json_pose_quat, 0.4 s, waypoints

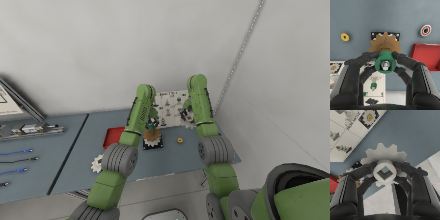R 563 -247 244, 0 0 -100, -64 -77 1, 33, tips 19 -24 145, 18 25 146, -18 24 145, -18 -24 145. L 582 3 205, 0 0 -100, 0 100 0, 26, tips 19 21 146, 18 -21 145, -18 -21 146, -18 22 146. Base. Camera 118 -15 763, 72 -12 -68, -17 -99 0
{"right": {"position": [0.563, -0.247, 0.244], "rotation": [0.003, 0.940, -0.342, -0.001], "gripper": 0.033, "thumb": [0.019, -0.024, 0.145], "index": [0.018, 0.025, 0.146], "middle": [-0.018, 0.024, 0.145], "ring": [-0.018, -0.024, 0.145]}, "left": {"position": [0.582, 0.003, 0.205], "rotation": [0.000, -0.001, -1.000, -0.001], "gripper": 0.026, "thumb": [0.019, 0.021, 0.146], "index": [0.018, -0.021, 0.145], "middle": [-0.018, -0.021, 0.146], "ring": [-0.018, 0.022, 0.146]}, "base": [0.000, 0.000, 0.000]}

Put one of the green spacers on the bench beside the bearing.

{"right": {"rotation": [0.002, 0.940, -0.342, 0.000], "gripper": 0.019, "thumb": [0.018, 0.004, 0.133], "index": [0.019, -0.015, 0.125], "middle": [-0.017, -0.014, 0.126], "ring": [-0.017, 0.014, 0.126]}, "left": {"position": [0.580, 0.016, 0.263], "rotation": [0.002, 0.000, -1.000, -0.001], "gripper": 0.011, "thumb": [0.018, -0.005, 0.133], "index": [0.019, 0.015, 0.127], "middle": [-0.018, 0.016, 0.126], "ring": [-0.018, -0.015, 0.126]}}
